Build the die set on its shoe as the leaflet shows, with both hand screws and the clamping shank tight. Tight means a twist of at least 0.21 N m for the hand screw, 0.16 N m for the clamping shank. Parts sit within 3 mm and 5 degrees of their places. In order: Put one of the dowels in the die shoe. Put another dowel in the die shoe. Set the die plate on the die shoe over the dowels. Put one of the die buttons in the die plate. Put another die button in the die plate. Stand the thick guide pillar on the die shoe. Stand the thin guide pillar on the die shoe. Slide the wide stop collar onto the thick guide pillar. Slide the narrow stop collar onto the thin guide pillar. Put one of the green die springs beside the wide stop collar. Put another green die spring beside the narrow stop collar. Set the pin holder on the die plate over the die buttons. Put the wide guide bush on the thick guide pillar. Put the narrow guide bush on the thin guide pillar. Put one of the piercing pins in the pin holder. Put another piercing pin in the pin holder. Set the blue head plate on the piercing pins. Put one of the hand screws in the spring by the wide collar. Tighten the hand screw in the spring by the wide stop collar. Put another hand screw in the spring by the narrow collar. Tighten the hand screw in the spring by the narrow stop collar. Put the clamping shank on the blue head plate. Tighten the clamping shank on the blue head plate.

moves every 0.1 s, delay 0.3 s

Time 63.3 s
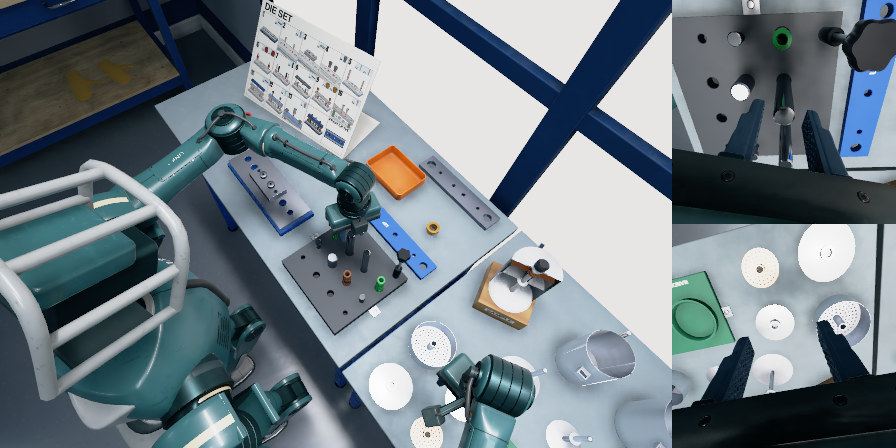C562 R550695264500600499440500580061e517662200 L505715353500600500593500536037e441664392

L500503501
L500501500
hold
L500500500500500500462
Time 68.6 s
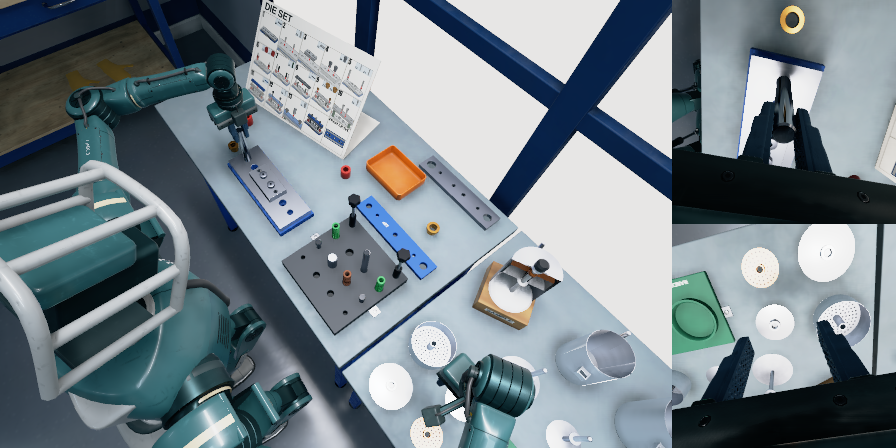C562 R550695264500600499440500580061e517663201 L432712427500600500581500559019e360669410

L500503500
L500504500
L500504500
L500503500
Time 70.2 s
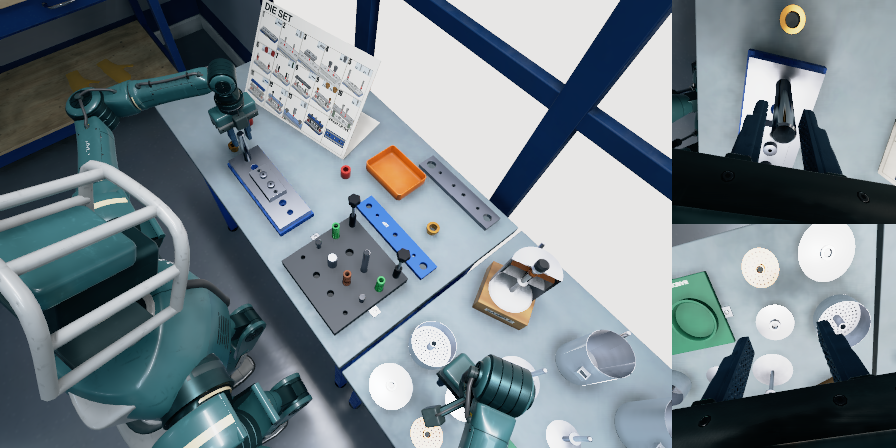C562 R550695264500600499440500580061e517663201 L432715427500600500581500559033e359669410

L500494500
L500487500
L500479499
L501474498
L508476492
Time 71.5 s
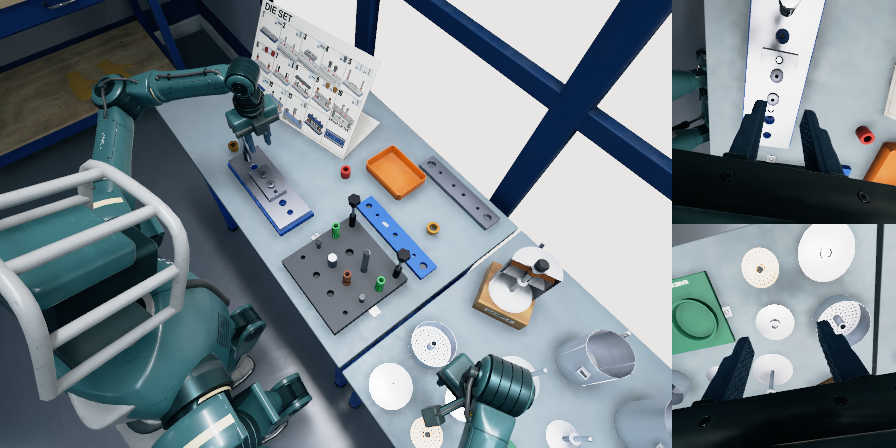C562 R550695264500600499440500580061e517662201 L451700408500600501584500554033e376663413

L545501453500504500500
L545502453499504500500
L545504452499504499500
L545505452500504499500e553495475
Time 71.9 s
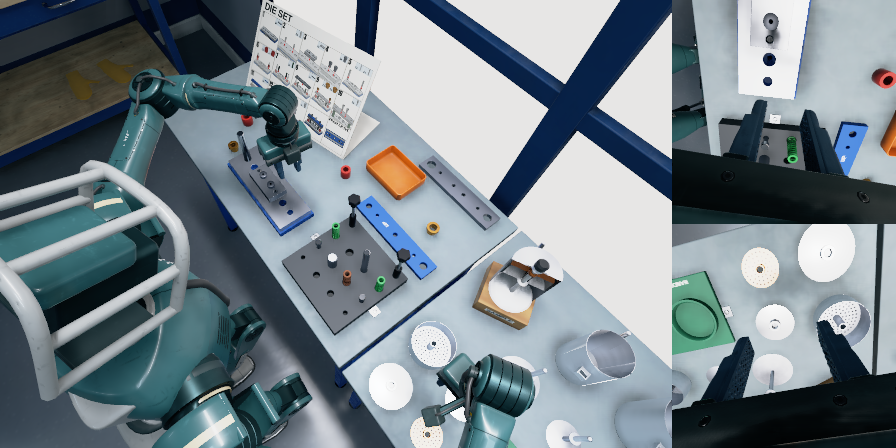C562 R550695264500600499440500580061e517663201 L471699387500600501587500549033e398659412

L545505453500504499500e552496470
L546506453500504499500e549498466
L545507454500504499500e547501462
L541507457500505499500e543502460
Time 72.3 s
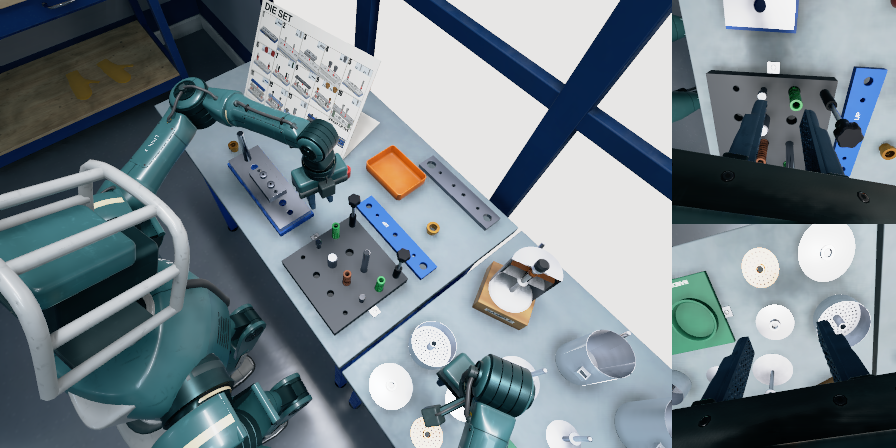C562 R550695264500600499440500580061e517662201 L490701367499600500590501544033e422657404

L536508463500504500500e534502462
L526507474500503499500
L516504484500502499500
L507501494
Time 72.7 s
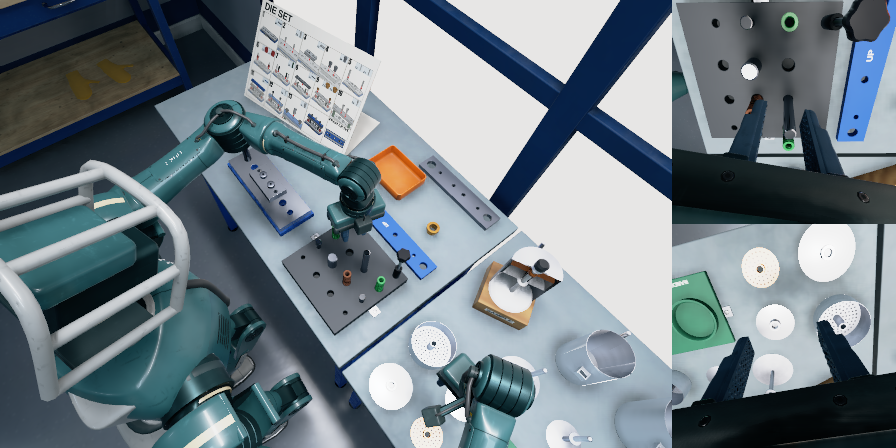C562 R550695264500600499440500580061e517663201 L510704346499600500593501538033e446657384

hold
L501500500
hold
L500501500
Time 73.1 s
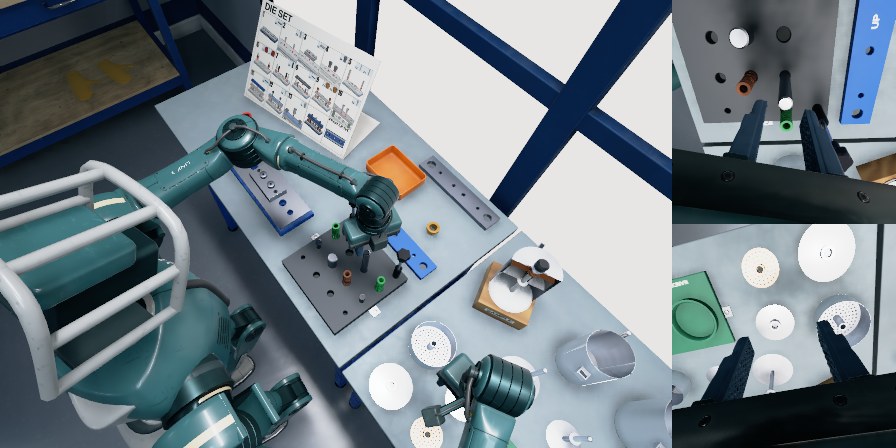C562 R550695264500600499440500580061e517663201 L514705341500600500593500536033e450658379

L500507501
L500514501
L500520501
L500524501
L500521501
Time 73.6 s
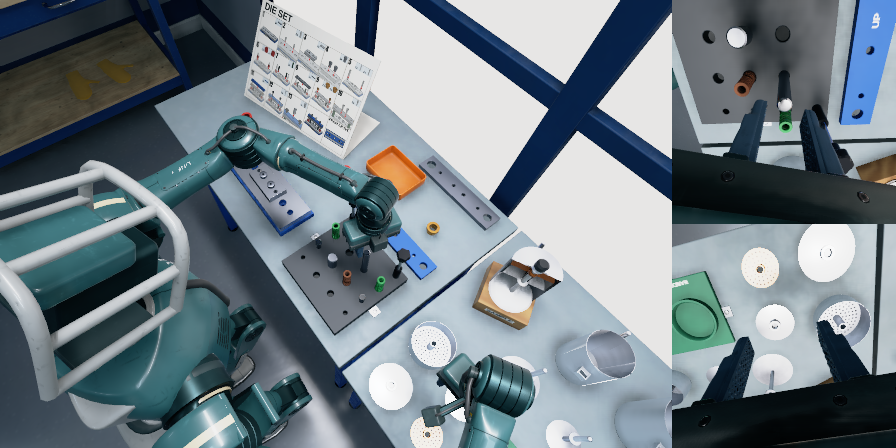C562 R550695264500600500440500580061e517663201 L514707341500600500593500536033e450658379

L500514500
L500508500
L500505500
hold
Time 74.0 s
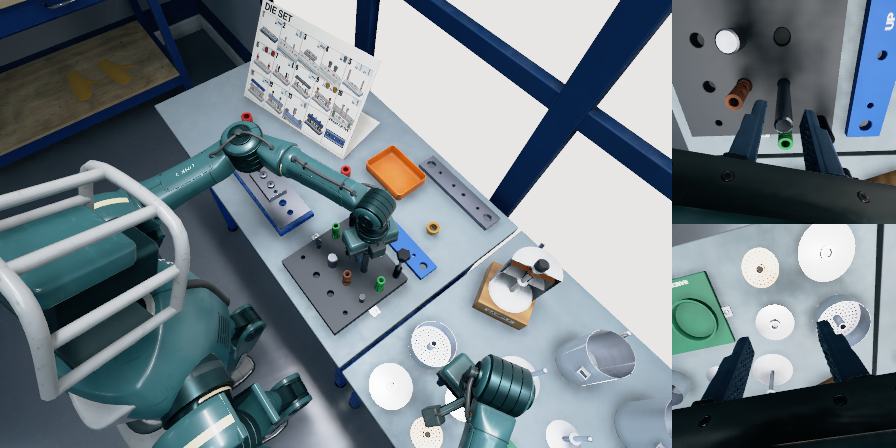C562 R550695264500600499440500580061e517663201 L514716341500600500593500536033e450663380

L500501500
L500500500500500500467
hold
L500500500
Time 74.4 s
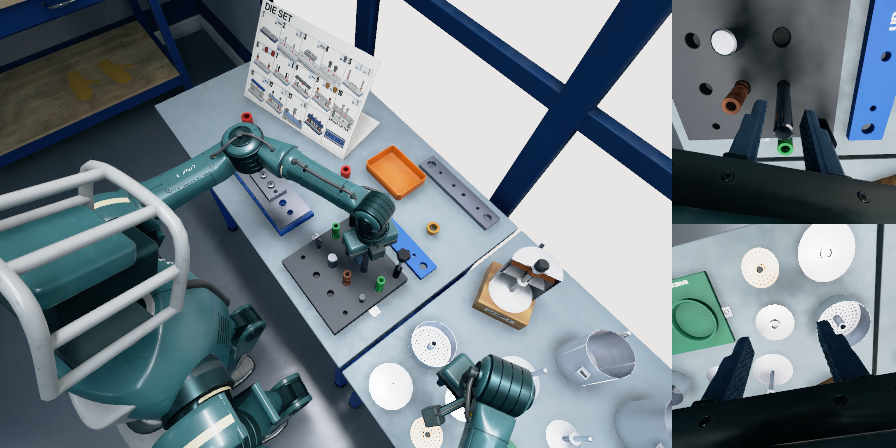C562 R550695264500600499440500580061e517663201 L515718341500600500593500536033e450665380

hold
hold
hold
hold
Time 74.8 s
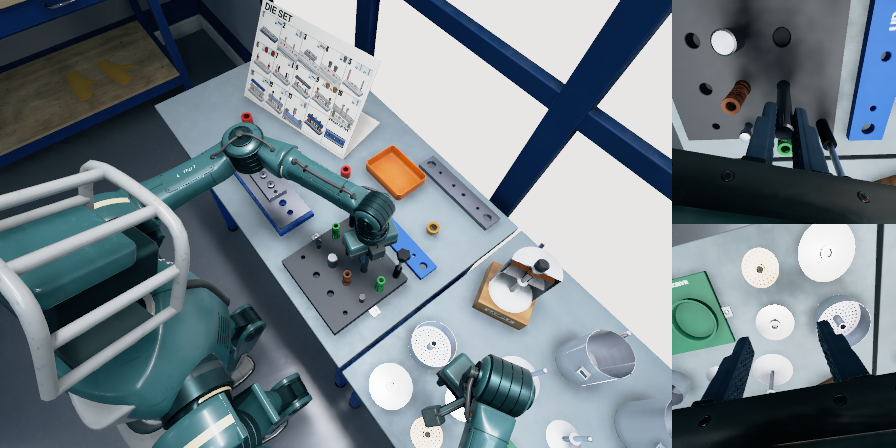C562 R550695264500600499440500580061e517663201 L515718341500600500593500536015e450665380

hold
L500493500
L500484500
L498471501
L494461504500499500500e493478503
L482459512500496500500e484476514
L469463522500494500500e473480527
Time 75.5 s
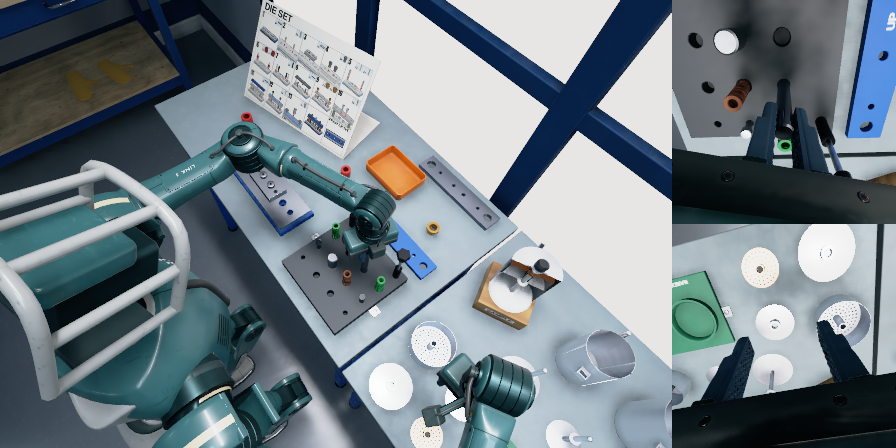C562 R550695264500600499440500580061e517663201 L514714341500600500593500536015e450662380

L458474531500493500500e463488537
L452484537500493500500e457494540
L449494540500493501500e452500539
L449501542500493501500e448505537
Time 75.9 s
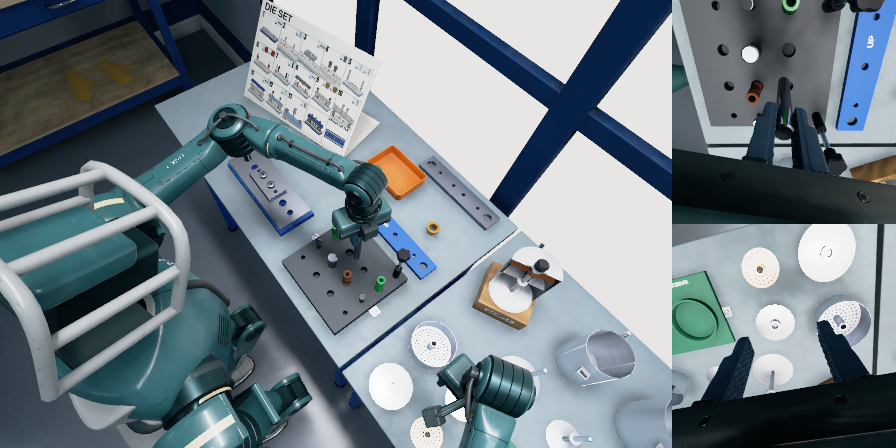C562 R550695263500600500440500580061e517663201 L507699346500600500591500540015e443654386

L451508542500493501500e447509532
L453514541499493501500e444512528
L458520538499493501500
L465522532500495501500
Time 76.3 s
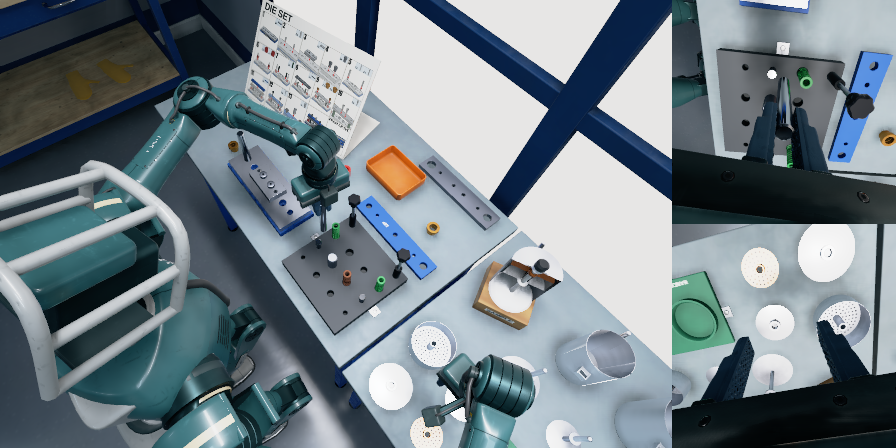C562 R550695264499600500440500580061e517663201 L486695363501600500587499550015e423654402

L477520521501497501500
L488515511
L496508504500499500500
L499503501
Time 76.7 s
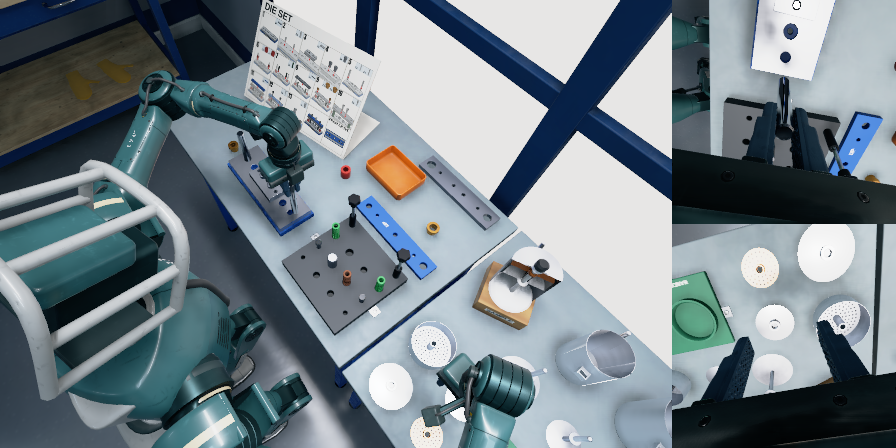C562 R550695264500600500440500580061e517663201 L468703379500600500582500558015e401660412

hold
hold
hold
L500501500
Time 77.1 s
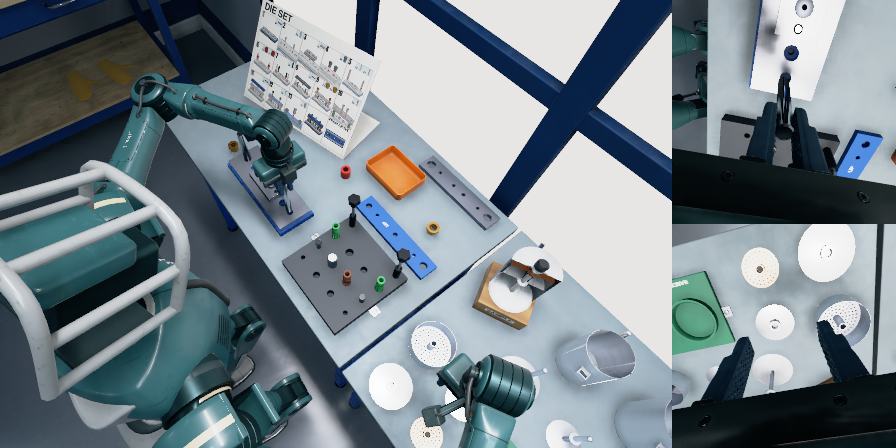C562 R550695264500600499440500580061e517663201 L465707382500600500581500559015e397662413

L500503501
L500504501
L500504501
L500504501
L500504501
L500504501
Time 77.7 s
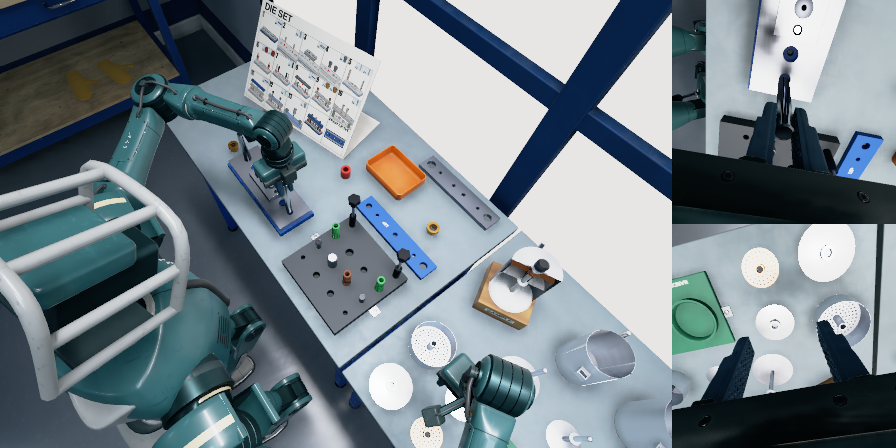C562 R550695264500600499440500580061e517663201 L465708382500600500581500559015e397663413

L500504500
L500504500
L500504500
L500503500
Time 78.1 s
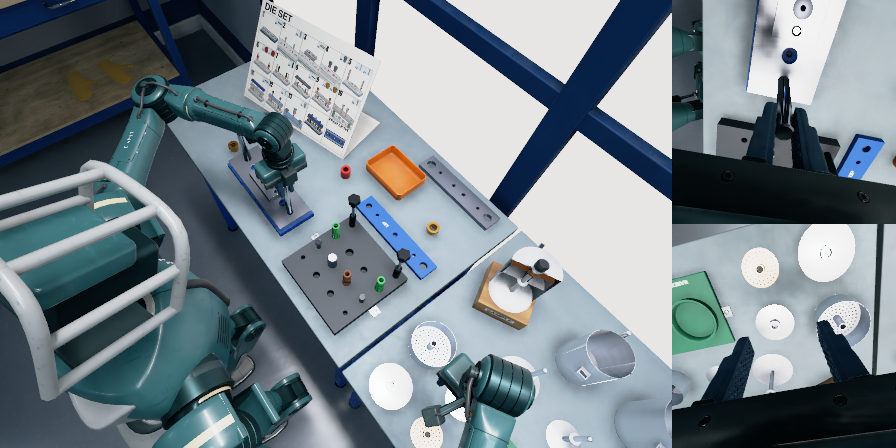C562 R550695264500600499440500580061e517663201 L465710383500600500581500559015e397664413

L500504500
L500504500501500501500
L500504500
L500504500
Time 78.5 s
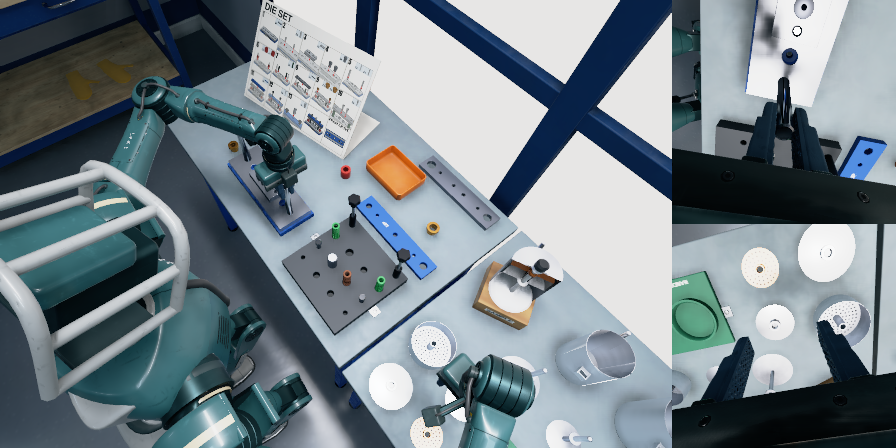C562 R550695264500600499440500580061e517663201 L465712382500600500581500559015e397665413

L499504501
L499504501
L499504501
hold
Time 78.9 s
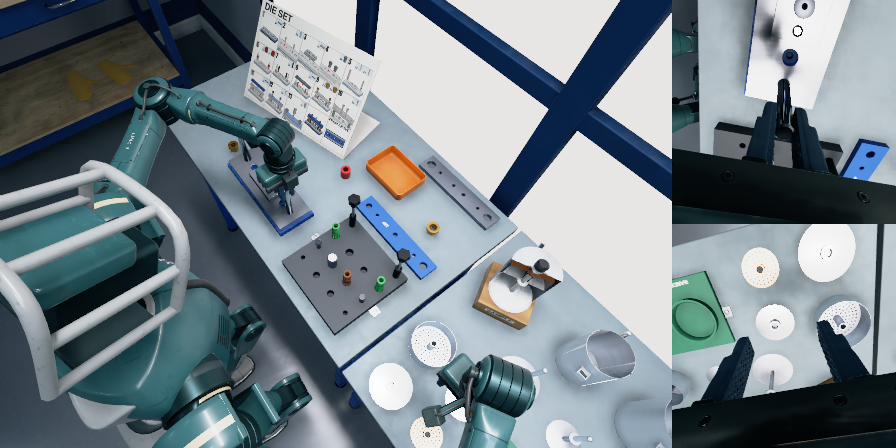C562 R550695264500600499440500580061e517663201 L466714382500600500581500559015e397665413

hold
L500500500500500500500
hold
hold
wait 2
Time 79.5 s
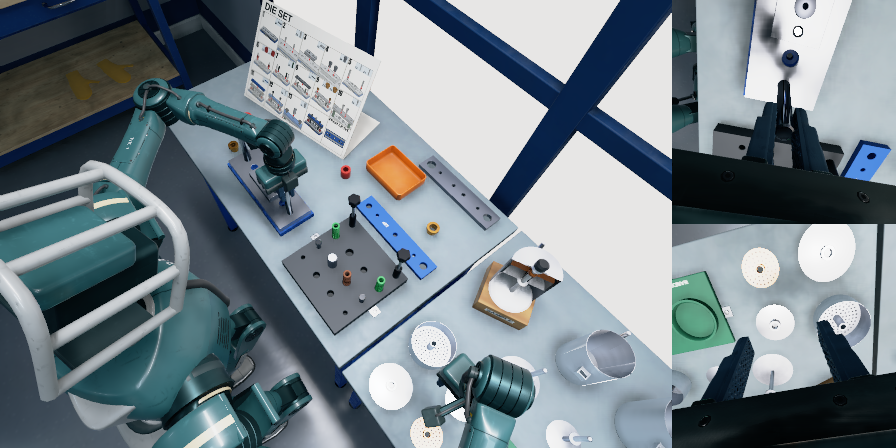C562 R550695264500600499440500580061e517663201 L465715382500600500581500559015e397666414

hold
hold
hold
L500499500500500500514
L500500500
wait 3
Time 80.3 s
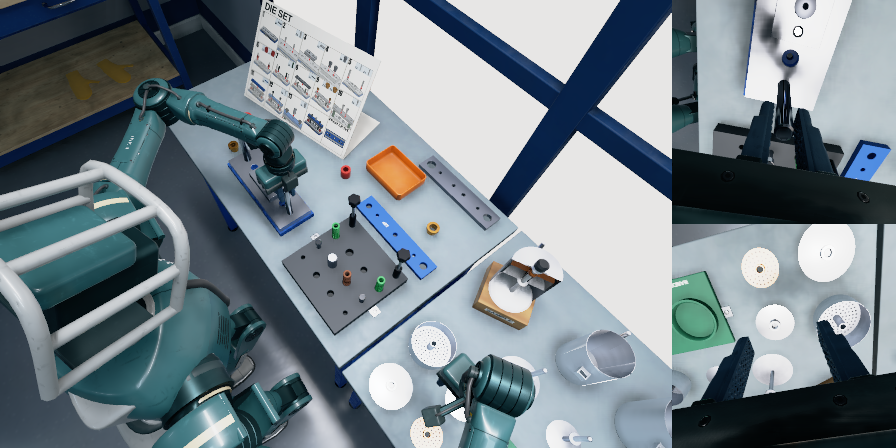C562 R550695264500600499440500580061e517663201 L465715382500600500581500559025e397666413

hold
L500495500
L500488501500500500531
L500477501
L498469502501500501500
L493467514503500502500
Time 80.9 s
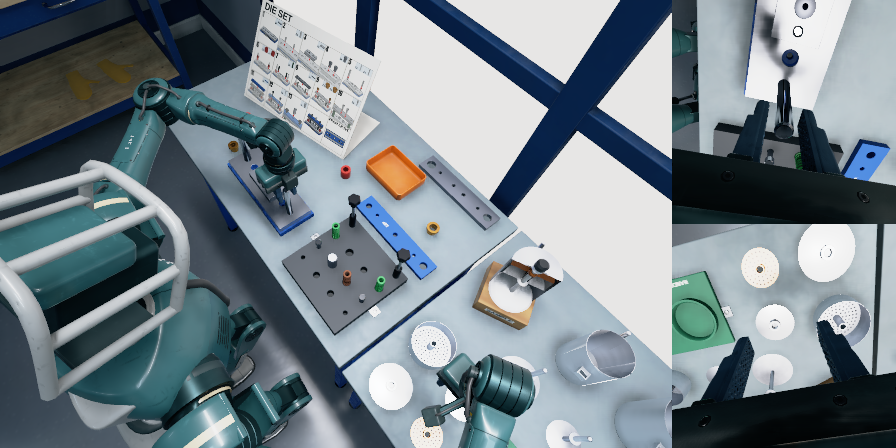C562 R550695264500600499440500580061e517663201 L465713383500600500581500559033e397665413

L487471528504500504500
L480477544507500505500e481488500
L476485554509500507500e476479498
L473492560509500507500e474481497
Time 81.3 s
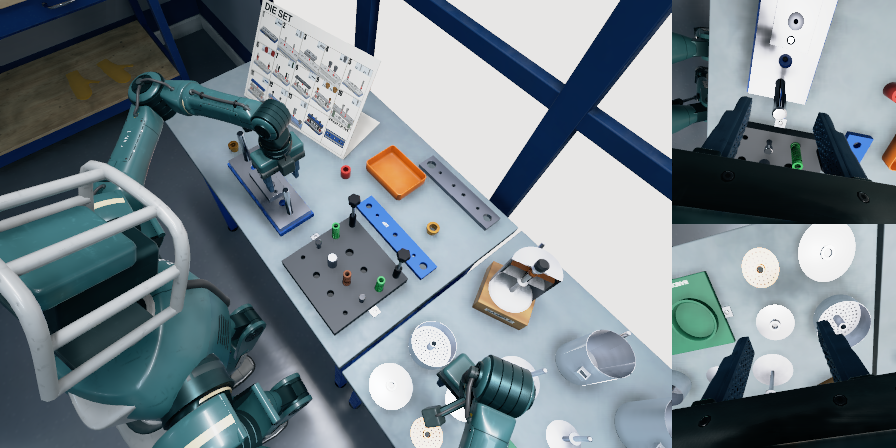C562 R550695263500600500440500580061e517663201 L463701387498600503581500559060e397661413

L473499560509500506500
L473506561509500506500
L473511560509500506500
L474515559508500506500
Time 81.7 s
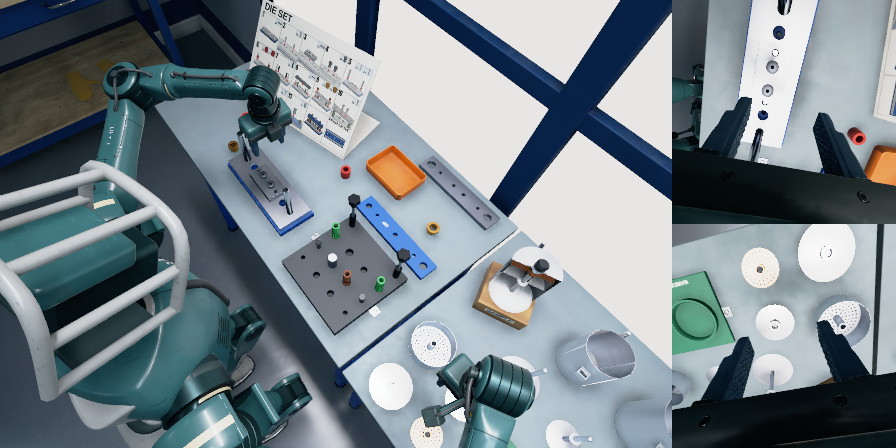C562 R550695263500600500440500580061e517663201 L453695410489598514581500559060e387654412

L474519558508500506500e486506500
L475524556509500506500
L476526555509500506500
L477531553508500506500
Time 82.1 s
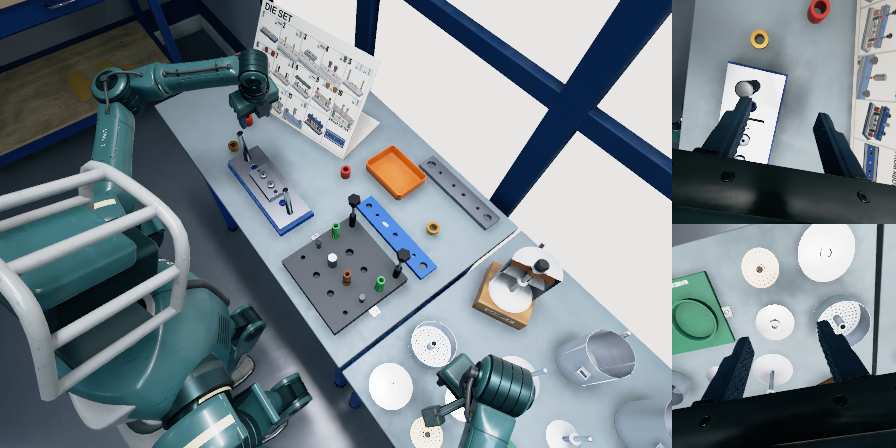C562 R550695264500600500440500580061e517663201 L440701438480594527581501559060e377659413

L478534550508500505500
L481536543507501504500
L485535534506501504500
L492529521
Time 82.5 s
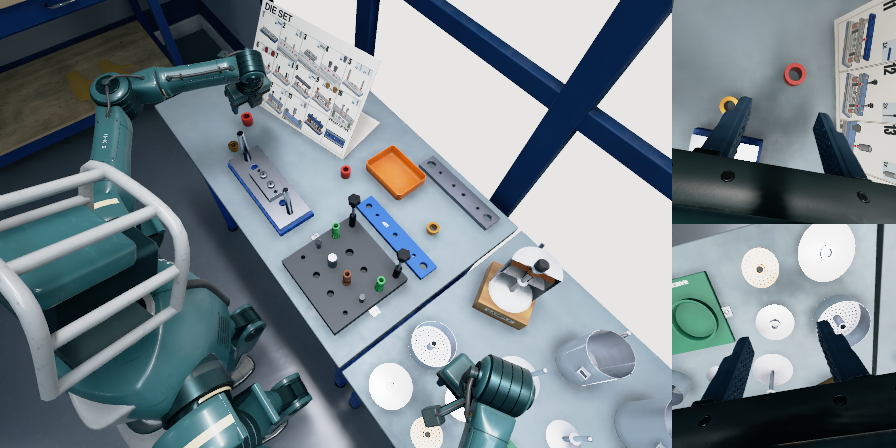C562 R550695264500600500440500580061e517663201 L432712458473589536580501559060e376662413

L497520510502500501500
L499510503
hold
hold
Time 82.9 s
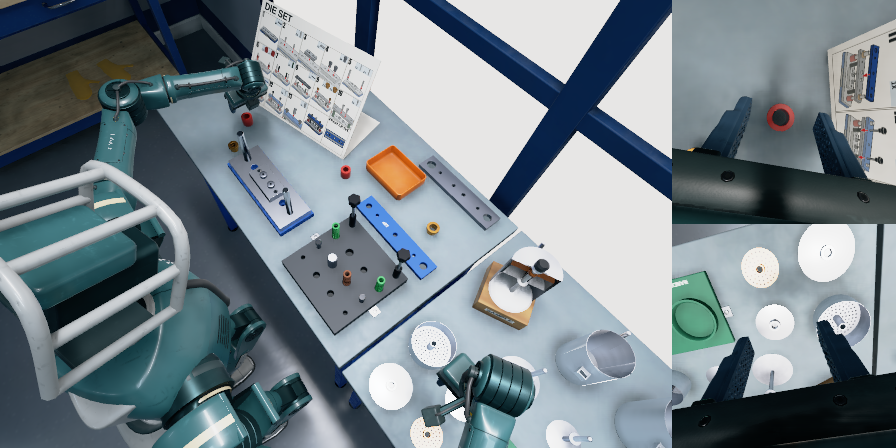C562 R550695264500600499440500580061e517663201 L426725470469586541581501559060e376667414

hold
L501508500
L501516500
L501524500
L501527500
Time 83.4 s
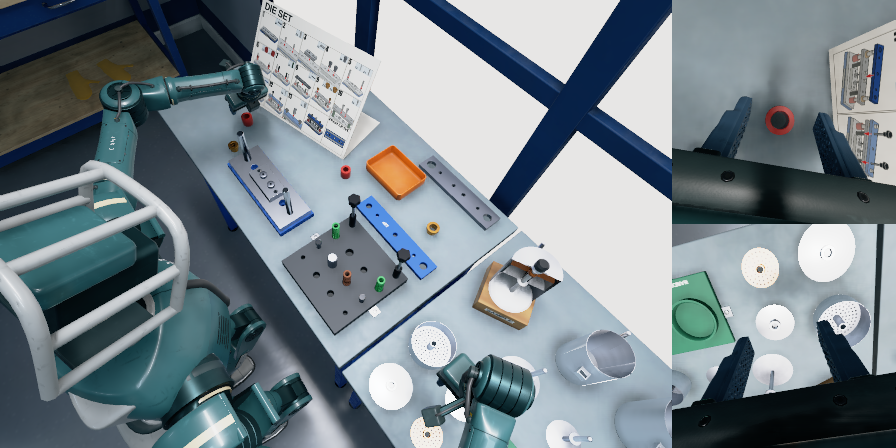C562 R550695264500600499440500580061e517663201 L426726471469585542581500559060e377668414

L500524500
L500517499
L500510499
L500506500
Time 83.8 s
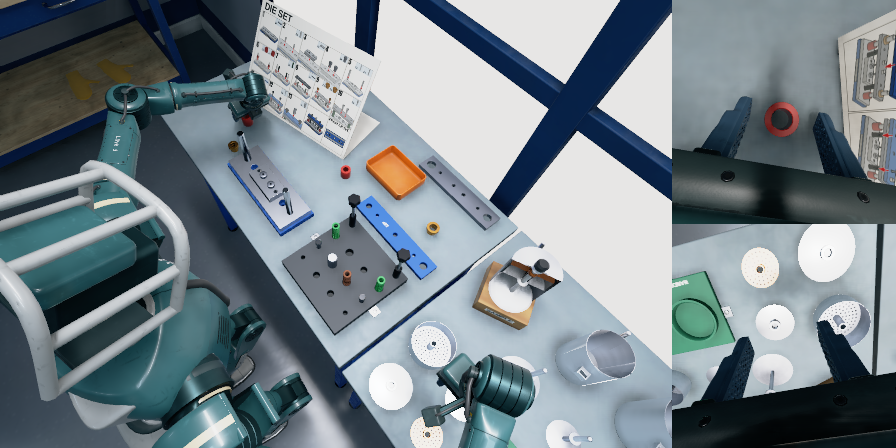C562 R550695264500600499440500580061e517663201 L426737471469585542581501559060e379672414

hold
hold
L500500500501500500460
L500500500501500500460
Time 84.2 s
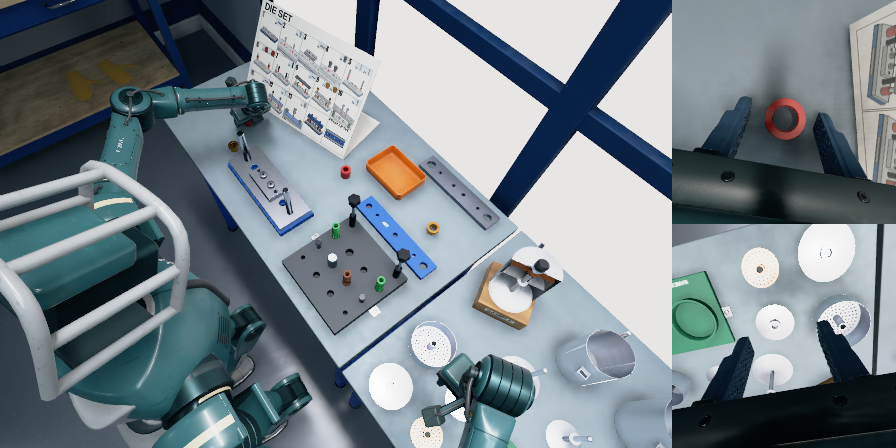C562 R550695264500600499440500580061e517663201 L426741471469585542581500559060e379673414

L500500500500500500460
L500500500500500500460
L500500500500500500462
hold
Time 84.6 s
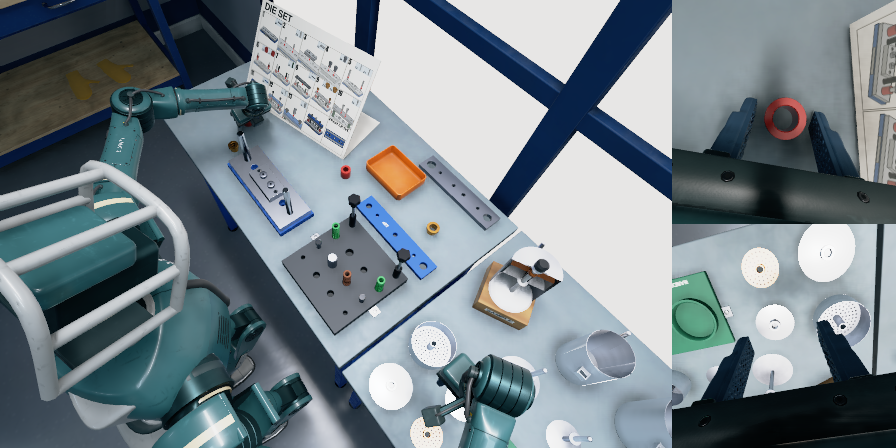C562 R550695264500600499440500580061e517663201 L426741471469585542581500559047e379673414

hold
hold
L500492500
L500482499
L501467495
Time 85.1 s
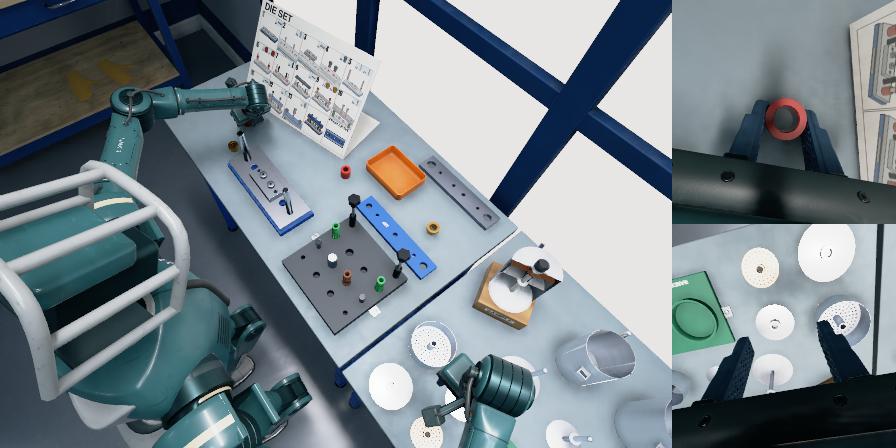C562 R550695264500600499440500580061e517663201 L426741471469585542581500559033e379673414

L502456489e490485498
L503451481e491482498
L504452473
L505455466
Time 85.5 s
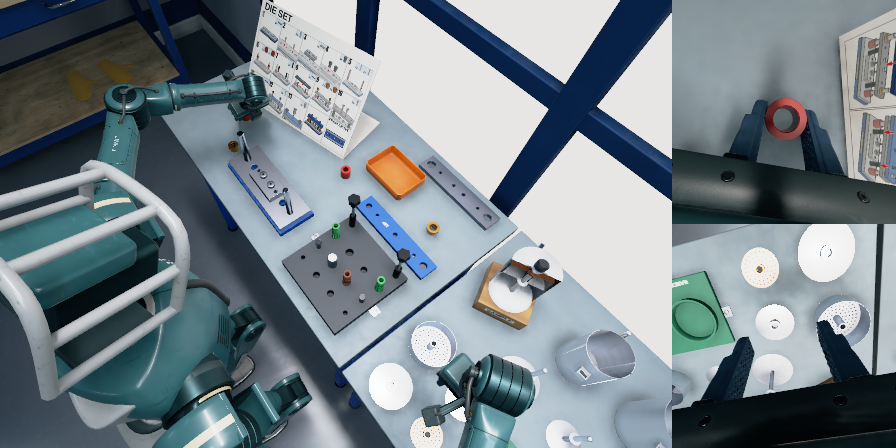C562 R550695264500600499440500580061e517663201 L426731469469585542581500559033e377671414

L505459461499500500500
L506466456
L507472452
L507481450e504490499
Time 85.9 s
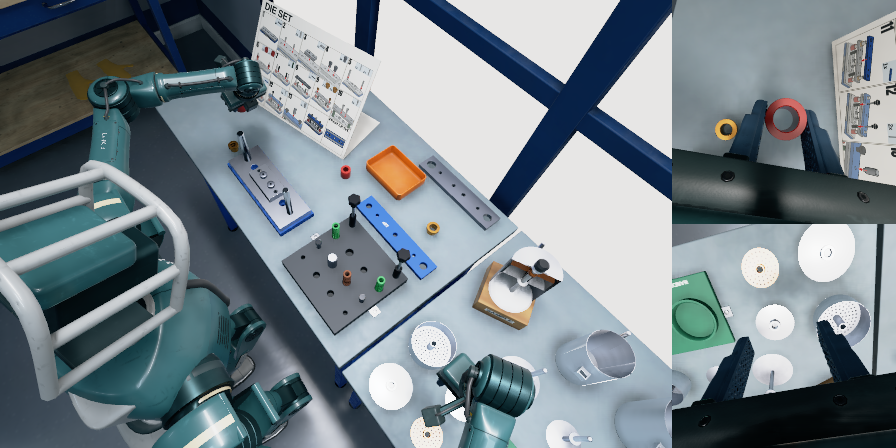C562 R550695264500600499440500580061e517663201 L428711457469585543581500559033e373664413

L507488452e505484498
L505498464e505485498
L503504478e504490499
L502505490e502496500
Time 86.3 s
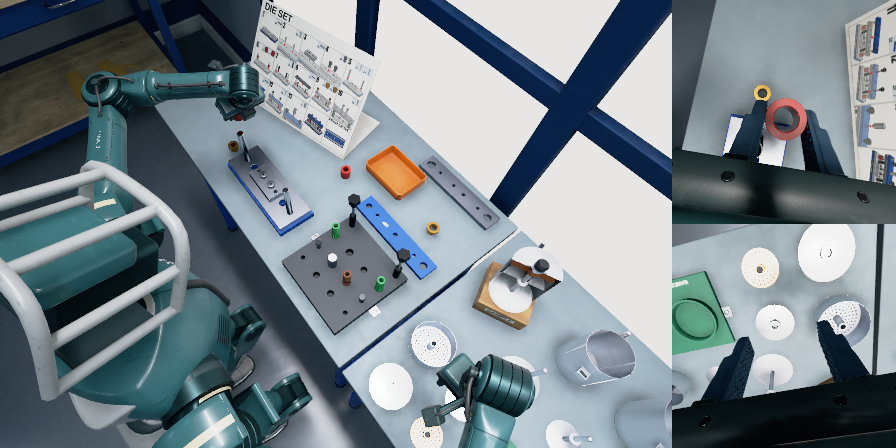C562 R550695264500600499440500580061e517663201 L431701437470585543581500559033e372661412

Le501498500
L500501499
hold
hold
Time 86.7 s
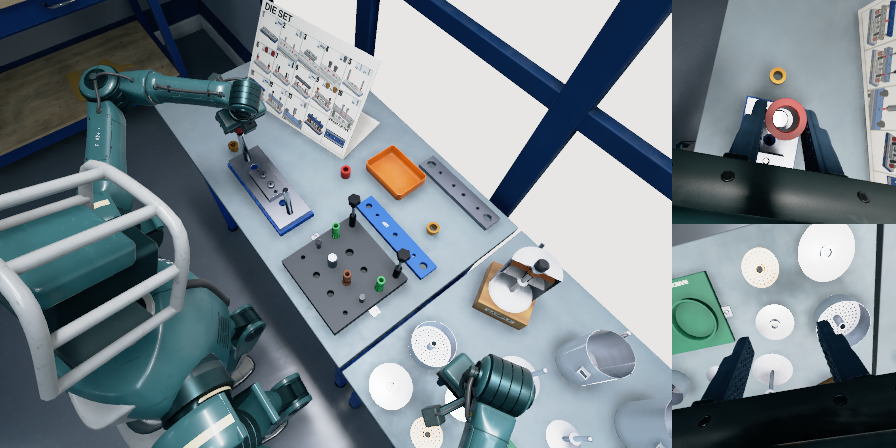C562 R550695264500600499440500580061e517663201 L432701428469585542581500559033e374656412

L500502500
L500504500e500497499
L500505500e499495499
L500503500e500496499
L500504500e500499500
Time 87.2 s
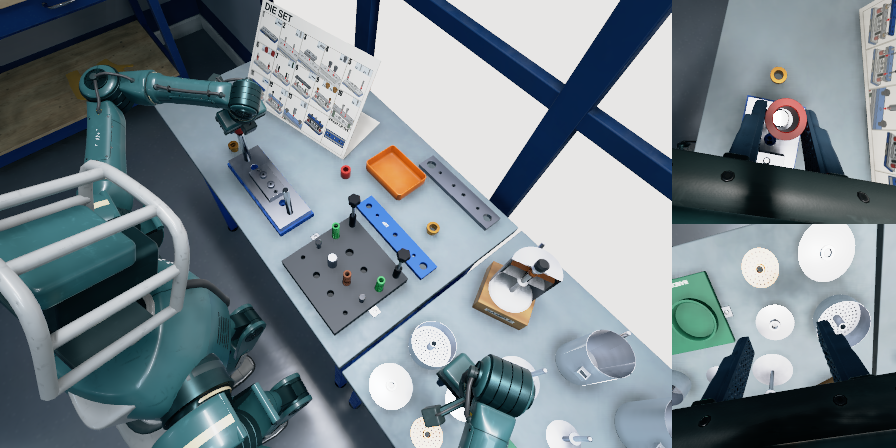C562 R550695264500600499440500580061e517663201 L432702428469585542581500559033e374656412

L500504500e499501500
L499504500
L499504500
L500503500
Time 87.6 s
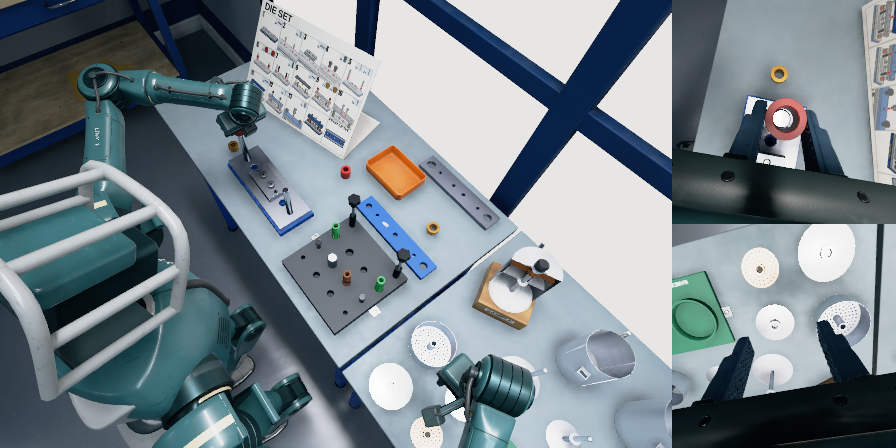C562 R550695264500600499440500580061e517663201 L432704428469585542581500559033e374655411

L500503499
L500504499
L500504500
hold
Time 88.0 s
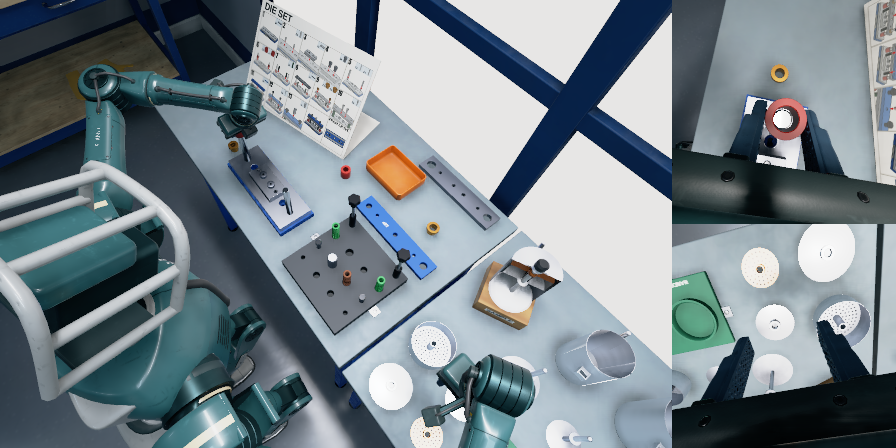C562 R550695264500600499440500580061e517663201 L431706428469585542581500559033e373655411

hold
hold
L500505500
L500512500
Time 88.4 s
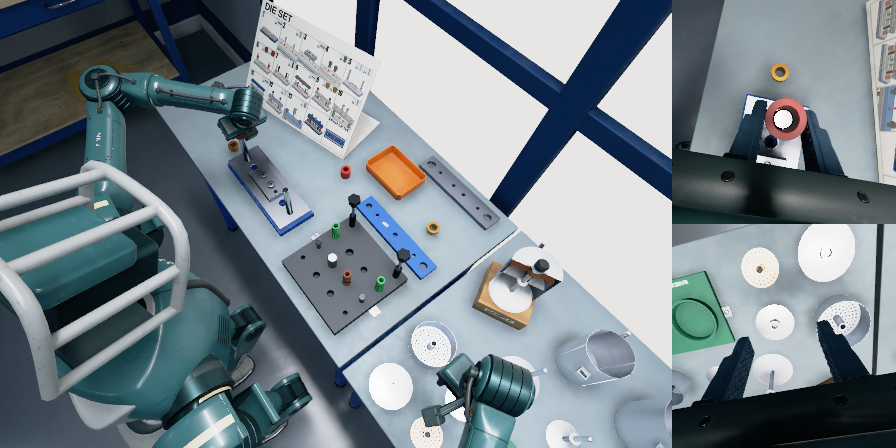C562 R550695264500600499440500580061e517663201 L432707428469585542581500559033e374656412

L500521500
L500528500
L500532499
L500531499
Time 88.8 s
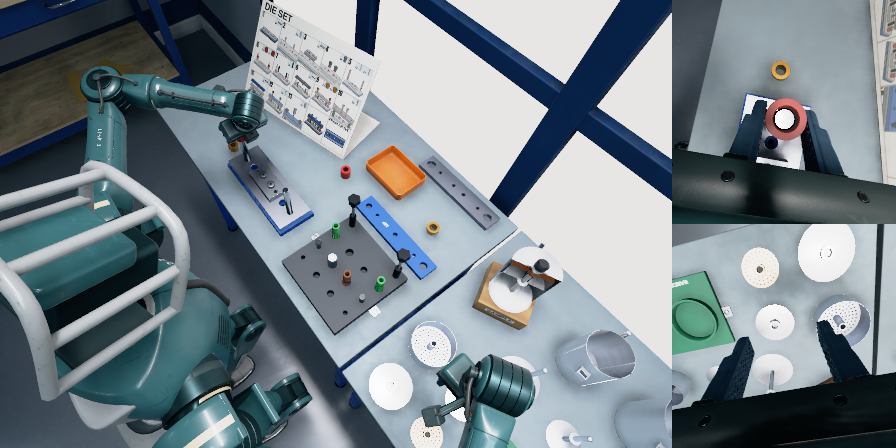C562 R550695264500600499440500580061e517663201 L432711428469585542581500559033e374657412

L500530500e504507502
L500528500e507504501
L500521500
L500513499
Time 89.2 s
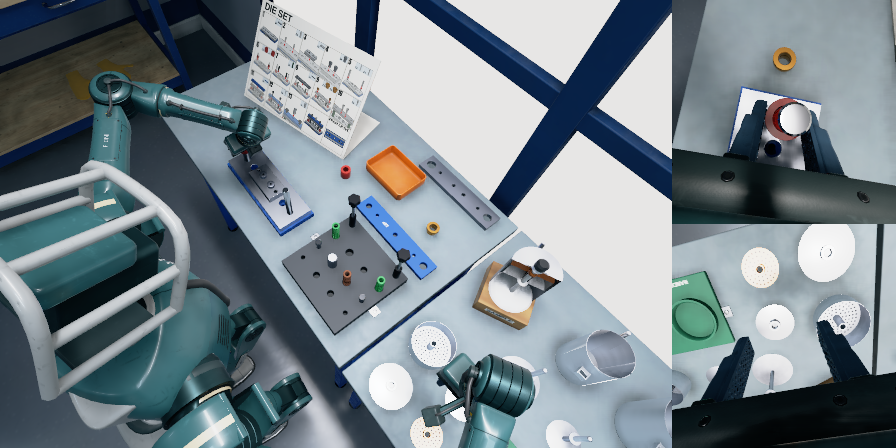C562 R550695264500600499440500580061e517663201 L431724428469585542581501559033e375661413

L500508499
L500505500
L500502500
hold
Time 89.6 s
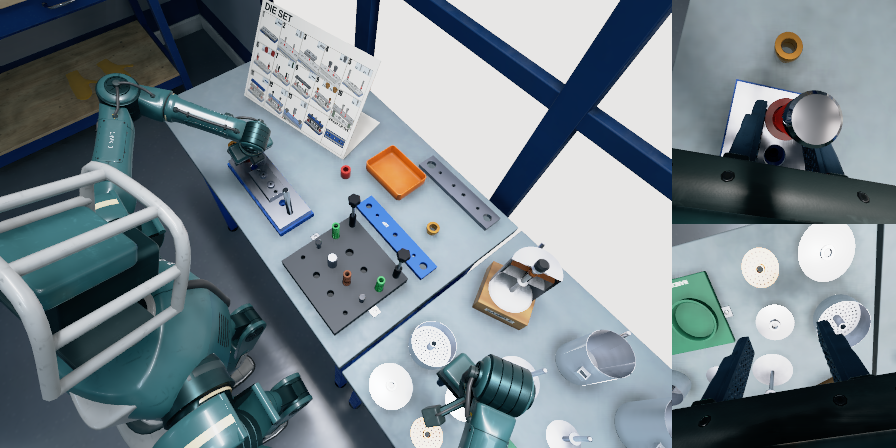C562 R550695264500600499440500580061e518663201 L432732428469585542581500559033e377663413

hold
L500501500500500500514
hold
hold
hold
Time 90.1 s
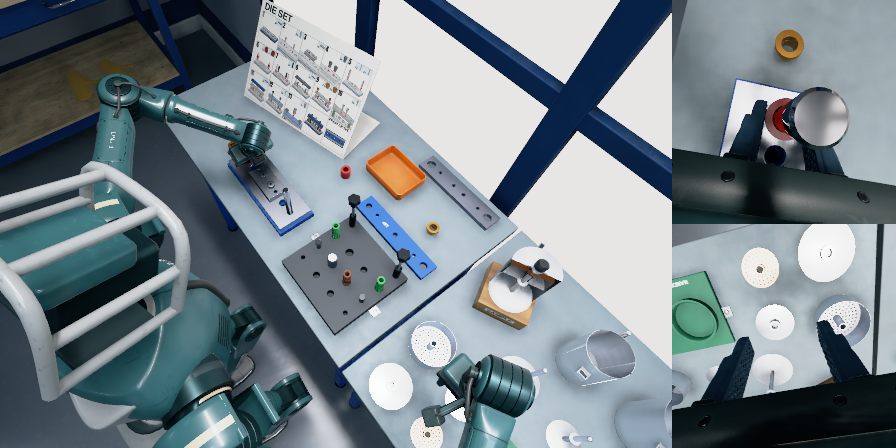C562 R550695264500600500440500580061e518663201 L432733428469585542581500559033e377663413

hold
hold
L500493500
L500485500
L500471500
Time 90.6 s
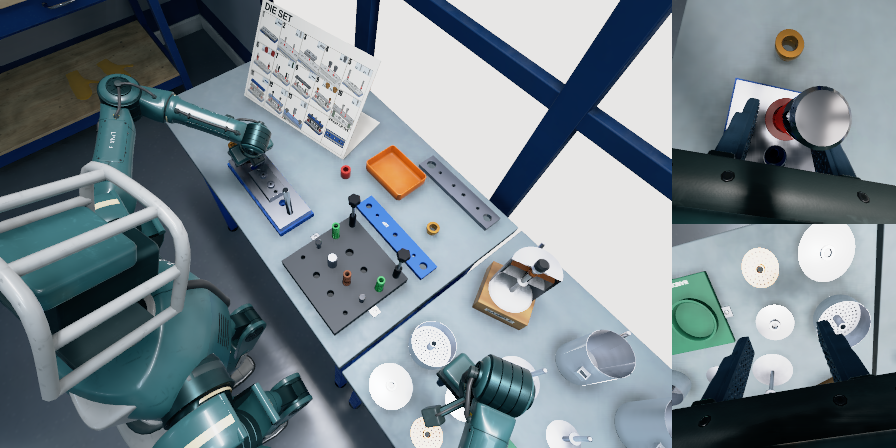C562 R550695264500600499440500580061e518663201 L432733428469585542581500559047e377663413

L500459500
L500448500
L501445500500500500509
L503452500500502500500e499484497
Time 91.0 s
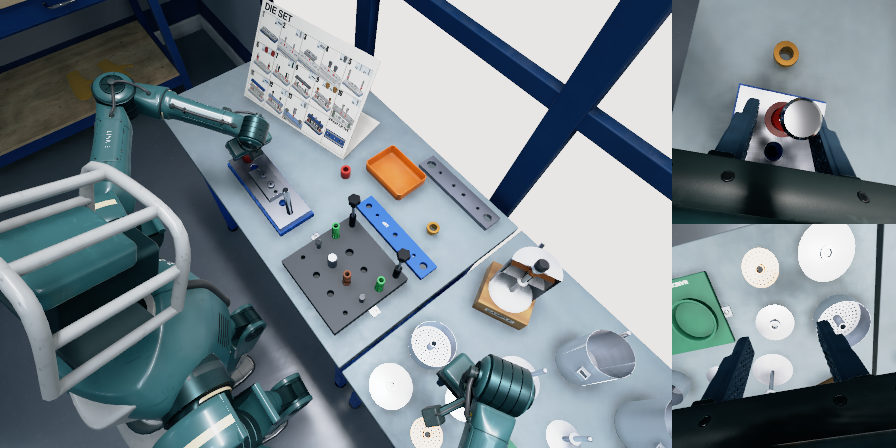C562 R550695264500600499440500580061e518663201 L432724428469585542581500559047e376662413

L508465499500505500500e503484497
L520481498500512500500
L533494498500521501500
L546506497501530500500
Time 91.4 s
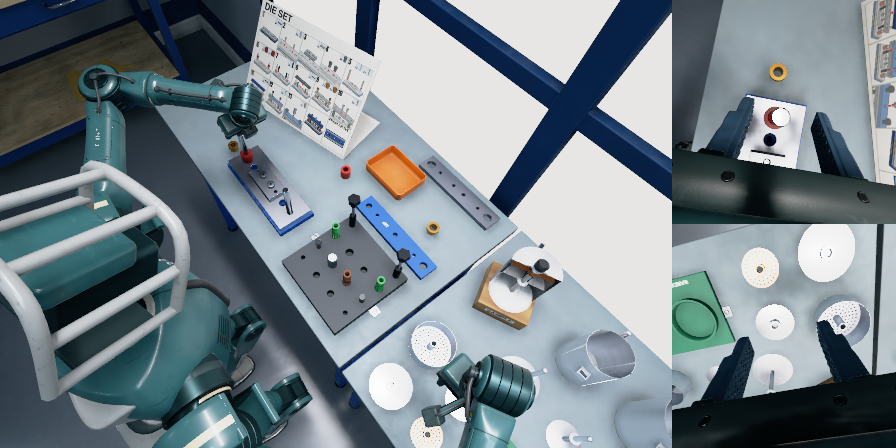C562 R550695264500600499440500580061e518663201 L432703428471586543582500557056e373656412

L555516496501535500500
L559522495500536500500
L561525494500535500500e528503501
L561526493500535499500e528505500
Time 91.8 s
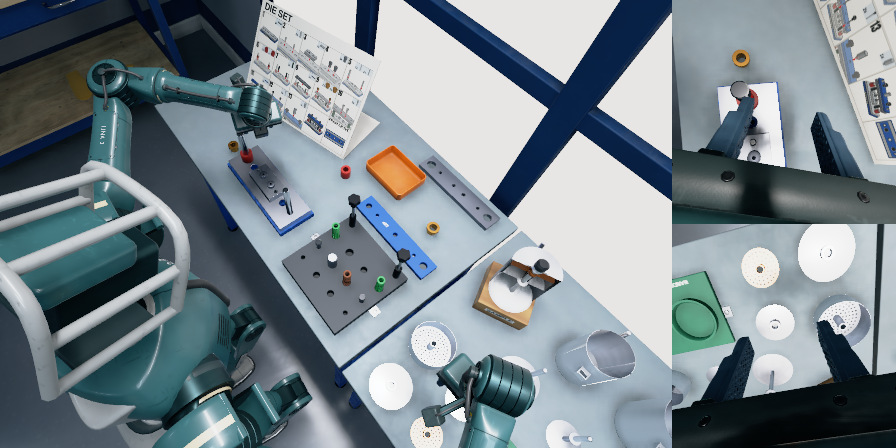C562 R550695264500600499440500580061e517663201 L448702427487585551597500525056e380652411

L561527492500535499500e529508499
L561528491500536499500
L559527491500536500500
L552523492500534499500
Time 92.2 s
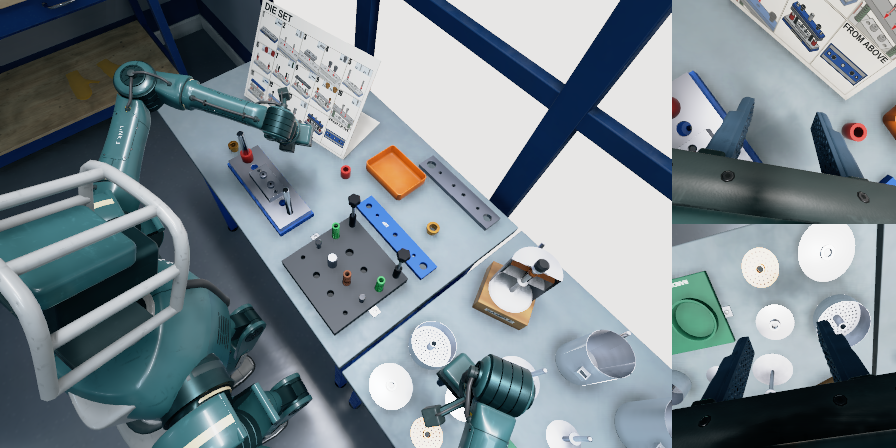C562 R550695264500600499440500580061e517663201 L474712424513585551597501475056e392653412

L545519492500530499500
L532514494500522499500
L520509496500513499500
L509504499500506499500
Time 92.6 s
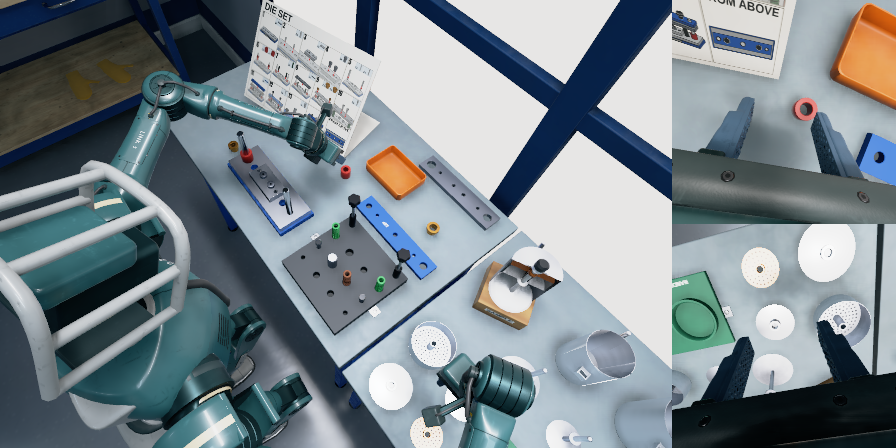C562 R550695264500600499440500580061e517663201 L500724420537585536569501427056e406660411

L503501500
hold
hold
L499508500
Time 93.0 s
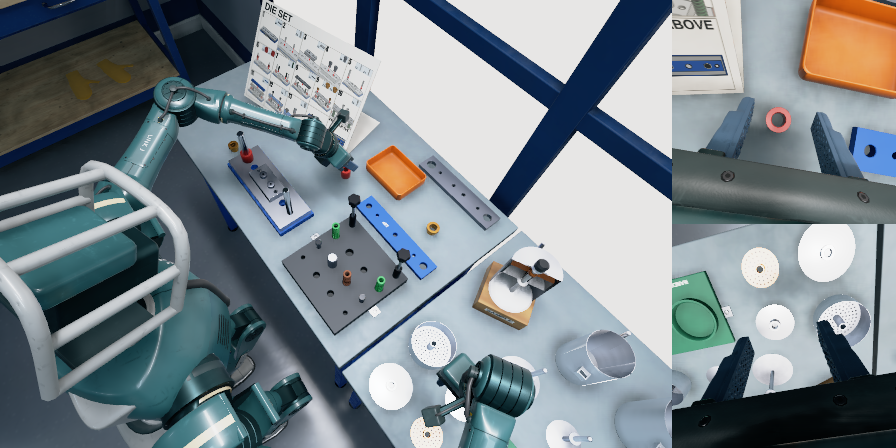C562 R550695264500600499440500580061e517663201 L505726419542585531559500419056e409662410

L499517500
L499525500e503508500
L500528500e506508499
L500525500e505508499
L500517500e502509500
